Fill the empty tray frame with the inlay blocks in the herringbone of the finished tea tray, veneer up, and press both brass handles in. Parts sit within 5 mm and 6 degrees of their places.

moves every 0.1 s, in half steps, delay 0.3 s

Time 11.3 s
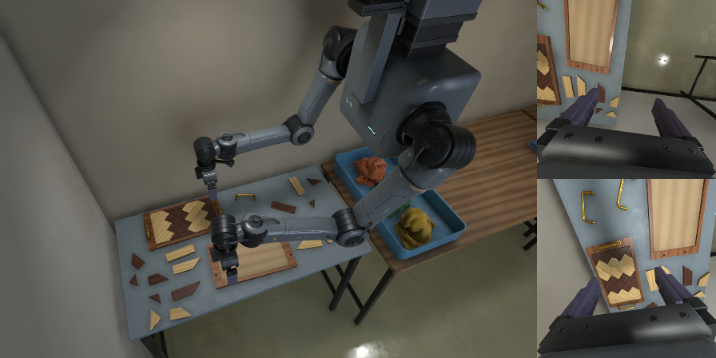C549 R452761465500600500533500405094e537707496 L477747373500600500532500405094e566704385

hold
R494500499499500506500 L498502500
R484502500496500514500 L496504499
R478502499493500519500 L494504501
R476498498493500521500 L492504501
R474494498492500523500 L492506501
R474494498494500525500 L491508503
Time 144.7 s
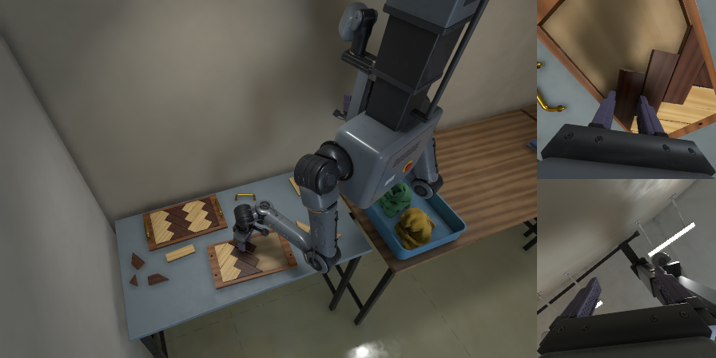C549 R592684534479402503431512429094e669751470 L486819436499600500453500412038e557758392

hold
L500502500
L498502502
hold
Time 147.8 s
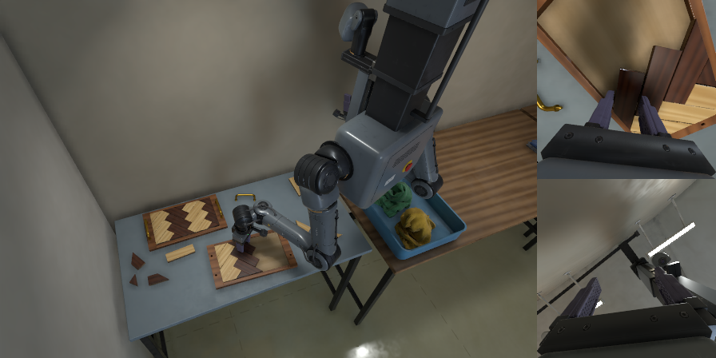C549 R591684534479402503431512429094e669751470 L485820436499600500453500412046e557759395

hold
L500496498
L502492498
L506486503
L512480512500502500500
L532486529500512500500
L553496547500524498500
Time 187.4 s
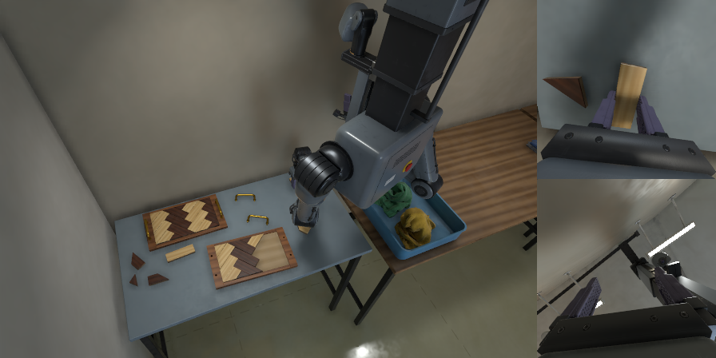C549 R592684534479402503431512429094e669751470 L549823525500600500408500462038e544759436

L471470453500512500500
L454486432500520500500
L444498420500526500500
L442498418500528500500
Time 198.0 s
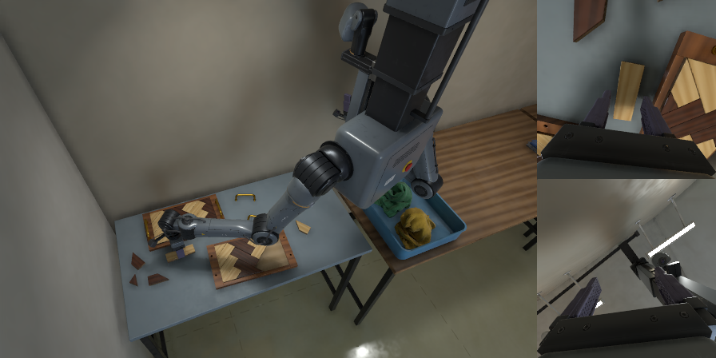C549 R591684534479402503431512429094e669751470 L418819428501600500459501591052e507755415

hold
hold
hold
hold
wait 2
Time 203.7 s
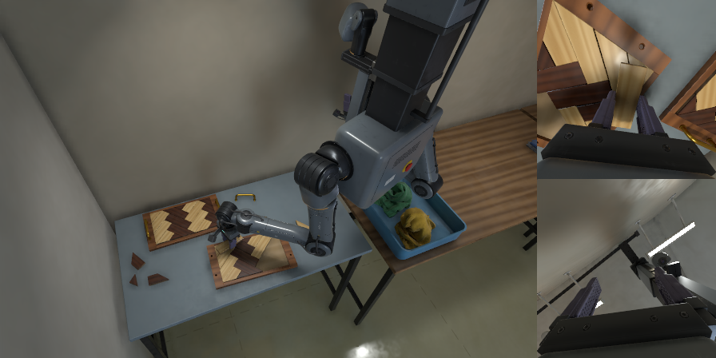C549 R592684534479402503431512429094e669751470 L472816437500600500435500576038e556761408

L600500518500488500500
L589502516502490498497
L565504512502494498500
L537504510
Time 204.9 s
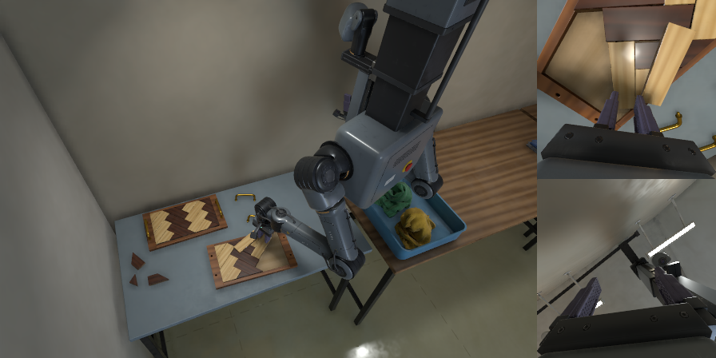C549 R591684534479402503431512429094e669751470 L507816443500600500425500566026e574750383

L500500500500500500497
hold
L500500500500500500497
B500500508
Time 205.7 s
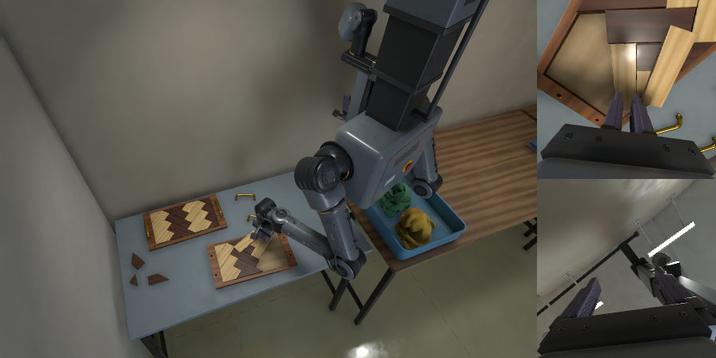C549 R590684534479402503432512428094e669751470 L507816442500600500423500564014e574750383

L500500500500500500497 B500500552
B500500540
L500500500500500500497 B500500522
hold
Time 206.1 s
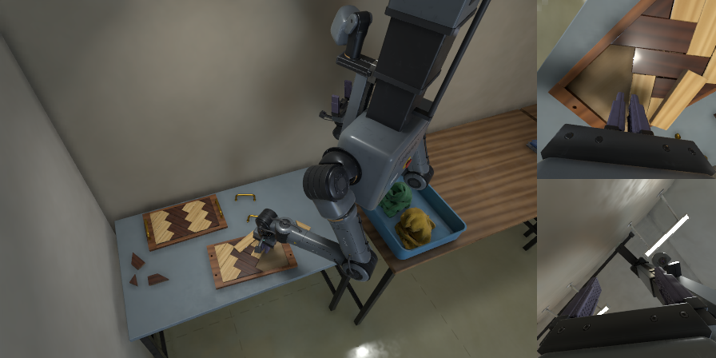C549 R576684532479402500444512418094e664751481 L508816428500600501414500551007e584750381

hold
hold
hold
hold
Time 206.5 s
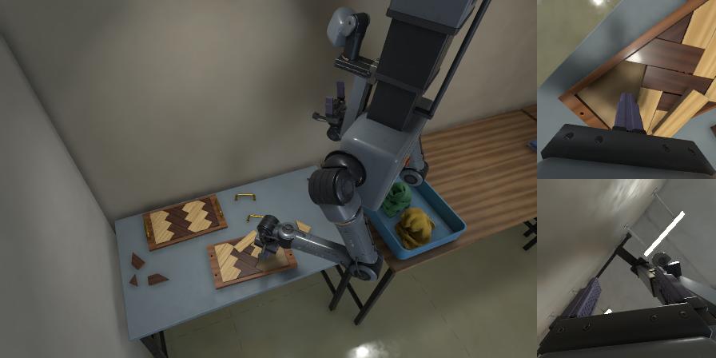C549 R571684531479402498449512415094e661751487 L509816423500600501411500546000e589750381

L493498507500504500540
L484496514500508500540
L472492524500512500540
L463490533500516500540
L460492534500518500538
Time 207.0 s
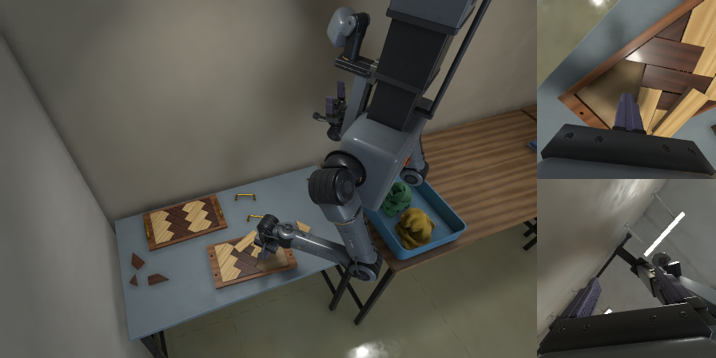C549 R571684531479402498449512415094e661751486 L509816424500600501412500547000e588751381

L463498533500518500500
L463502531500518500500
L461502530500516500500
L461500530500516500500
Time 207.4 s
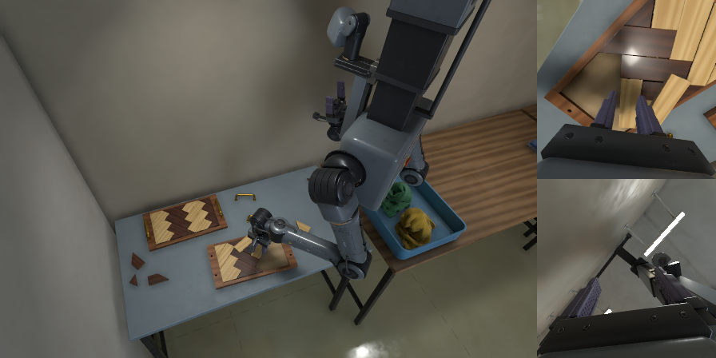C549 R571684531479402498449512415094e661751486 L501814430500600501418500557042e580755385

L465500529500516500500
L474500522
L481502515500504500500
L489504508
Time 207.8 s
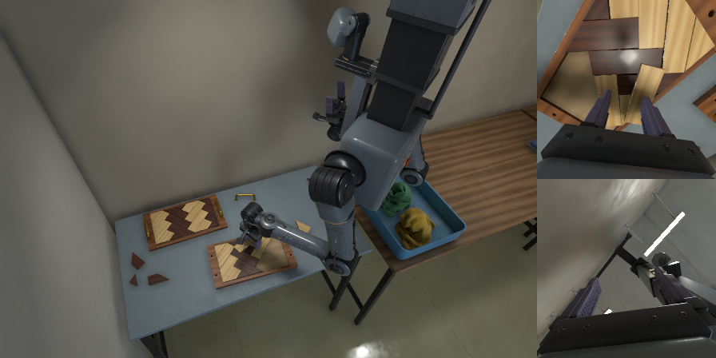C549 R571684531479402499449512415094e661751486 L493815437500600500426500567052e571759391

L495504505
hold
hold
hold
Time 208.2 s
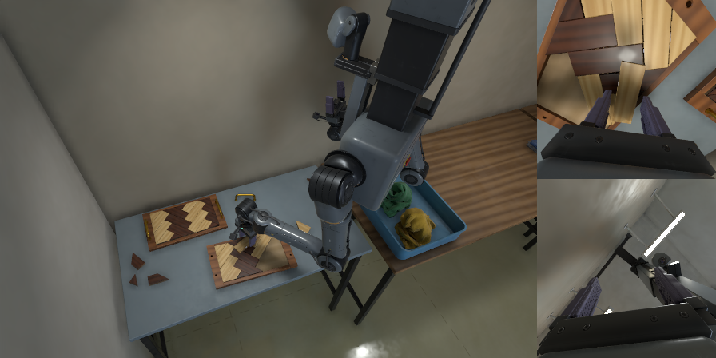C549 R571684531479402498449512415094e661751486 L488815441501600500429500571052e566761394

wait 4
L500502498
L501504496
L501506496
L500508498
L500508498
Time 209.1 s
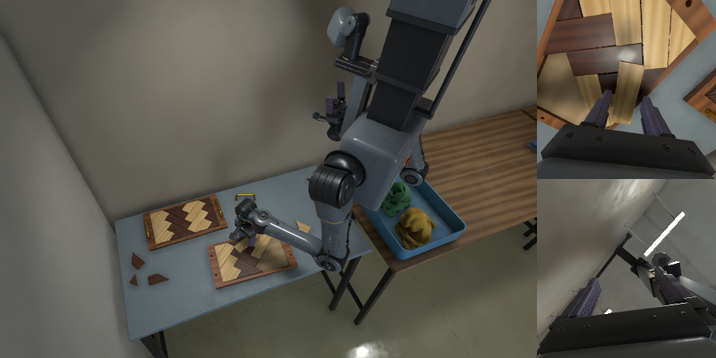C549 R571684531479402498449512415094e661751487 L488816441500600500429500571052e566761394

L500508498
L500506500
L500504500
hold
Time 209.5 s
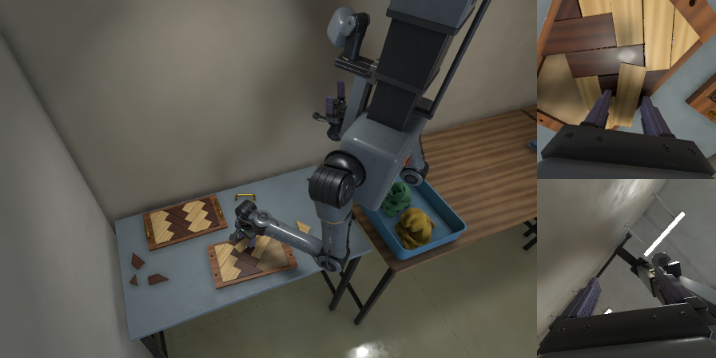C549 R571684531479402498449512415094e661751487 L488817440500600500429500571052e566761393

hold
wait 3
L500500500500498500495
hold
hold
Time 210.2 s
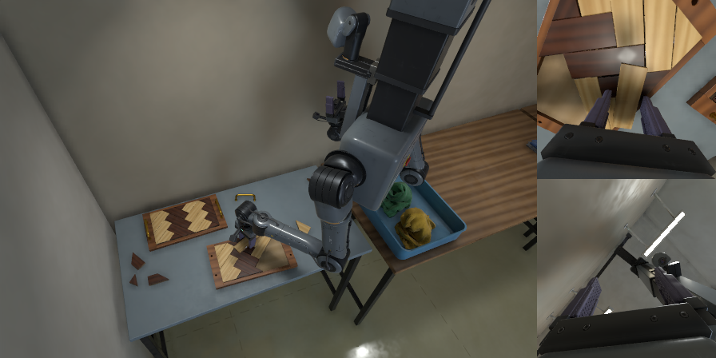C549 R571684531479402498449512415094e661751486 L488818440500600500429500571052e566761393

hold
hold
L500500500500500500495
hold
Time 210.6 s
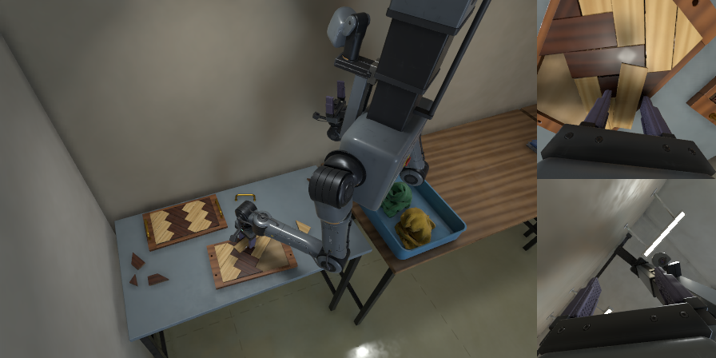C549 R571684531479402498449512415094e661751486 L488818440500600500429500570047e566761393

L500500500500500500495
hold
L500500500500500500495
hold
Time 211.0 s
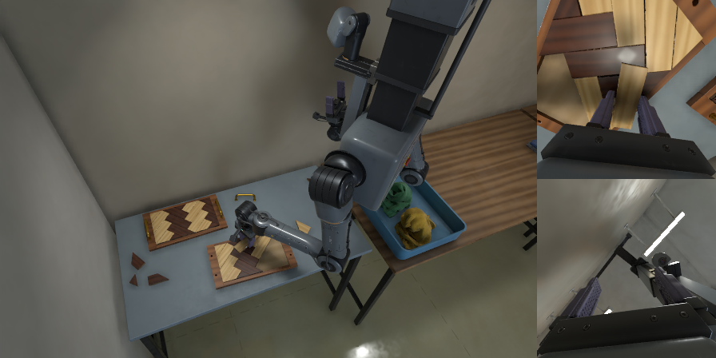C549 R571684531479402498449512415094e661751486 L488818440500600500429500570038e566761393

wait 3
L500496500
L502492500
L507486497500498500500
L514484490500496500500
L526488478500490500500
L537496469500484500500
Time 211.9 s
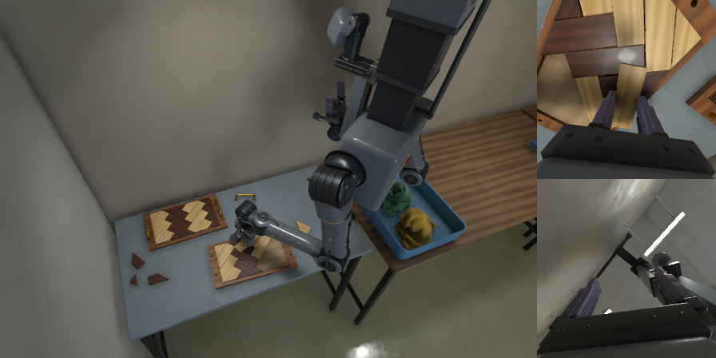C549 R571684531479402498449512415094e661751486 L489817440500600500429500570038e566761393

L544498464500482500500
L546498465500482500500
L544500466500482500500
L543502468500482500500
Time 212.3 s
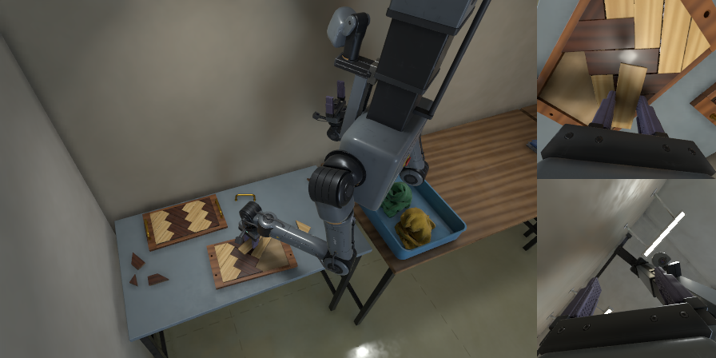C549 R571684531479402498449512415094e661751487 L494815436500600500424500565038e572759390

L539502470500484500500
L533502473500486500500
L521506481
L514510490500496498500
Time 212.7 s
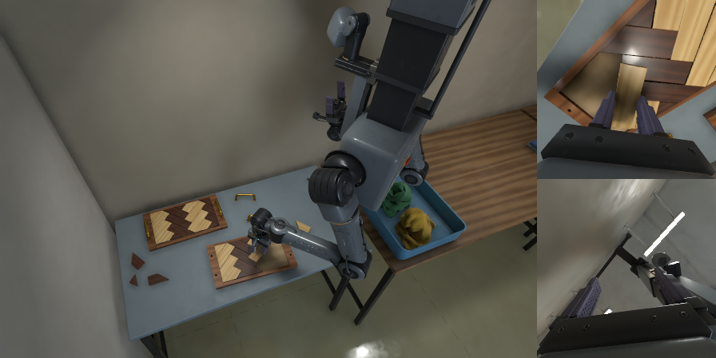C549 R571684531479402498449512415094e661751487 L504815428500600501415499553038e583754384

L505510497
L502508500500500500500
hold
L500502498
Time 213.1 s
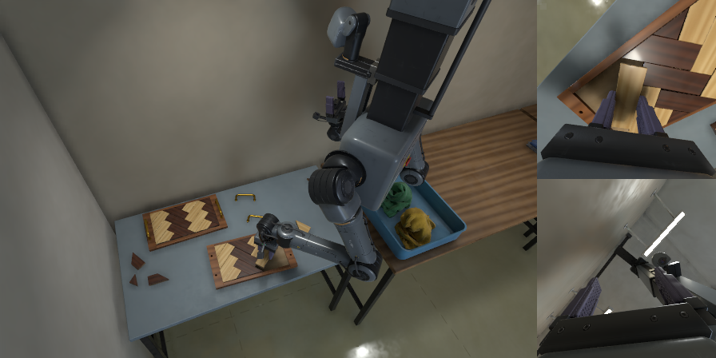C549 R571684531479402498449512415094e661751487 L509816424500600501412500547038e589751382

hold
hold
hold
hold
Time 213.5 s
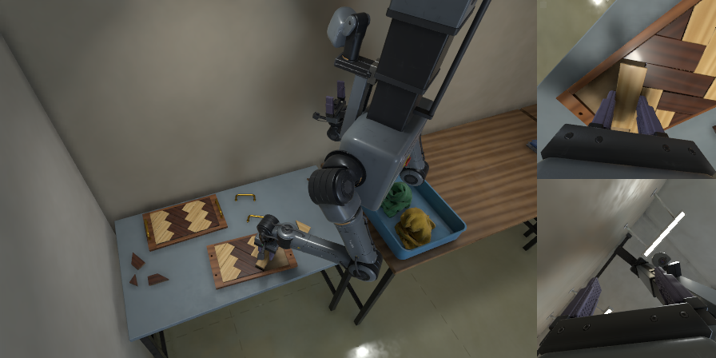C549 R571684531479402498449512415094e661751486 L509817424500600501412500547038e589750381

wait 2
L502502500
L502504500
L500506500
L500506500
L500506500
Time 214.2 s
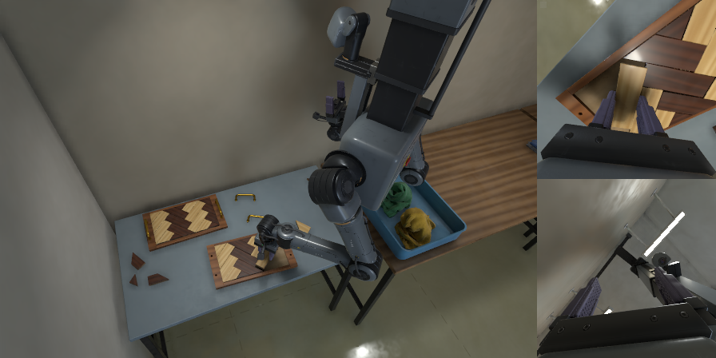C549 R571684531479402498449512415094e661751486 L509817424500600501412500547038e589750381

L500506498
L498506500
L498506502
hold
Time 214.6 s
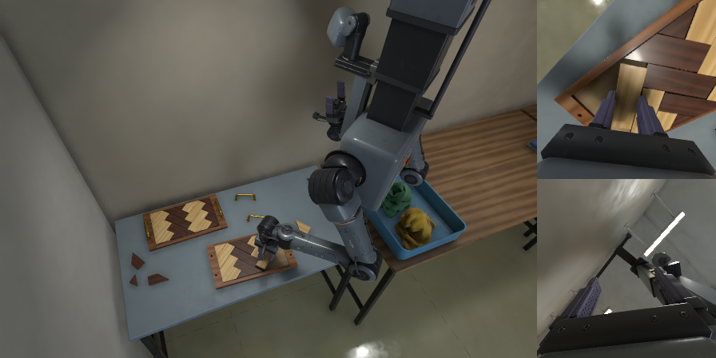C549 R571684531479402498449512415094e661751486 L510819424500600501412500547038e589751381

L500502500
hold
L498500498
L496500497
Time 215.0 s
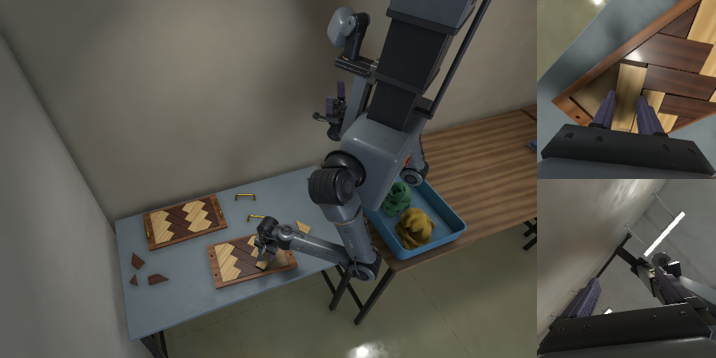C549 R571684531479402498449512415094e661751486 L509820424500600501412500547038e588751381

L494500497
hold
L496500499
L496500499
